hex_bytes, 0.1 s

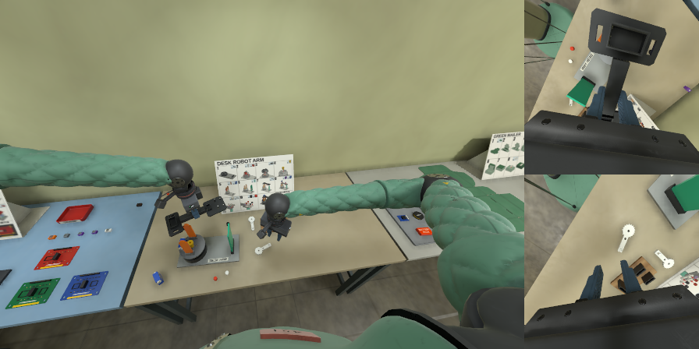R 53 697 358, 0 100 0, -89 0 46, 32. L -259 580 393, 0 100 0, -52 0 86, 23. Base. Camera 844, 0 69 72, 100 0 0

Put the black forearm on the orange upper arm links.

800800800800800800B477D177E82D804808974FFD800800800
